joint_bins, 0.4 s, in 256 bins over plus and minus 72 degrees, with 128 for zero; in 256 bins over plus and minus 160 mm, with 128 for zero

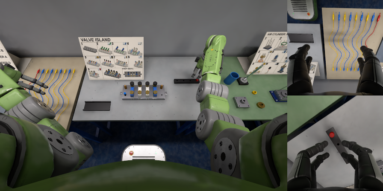R joints 18 38 20 41 137 124 -33, 625 -374 92, -1 1 -100, -88 47 1, 34, tips 19 -25 146, 18 25 146, -18 24 147, -18 -25 146. L joints 50 13 82 21 65 -154 -75, 402 575 252, 0 0 -100, 0 100 0, 126, tips 18 74 147, 18 -74 147, -18 -74 147, -18 74 147. Torso joints 786. Base. Head 0 62. Camera 99 0 764, 47 0 -88, 0 -100 0

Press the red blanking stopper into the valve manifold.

130 135 120 123 133 119 134 68 128 128 128 128 128 128 128 128 128 128 128 128 128 128 128 128 128 128 128 255 128 128 128 128 128 128 128 128 128 128 128 128 128 128 128 128 128 128
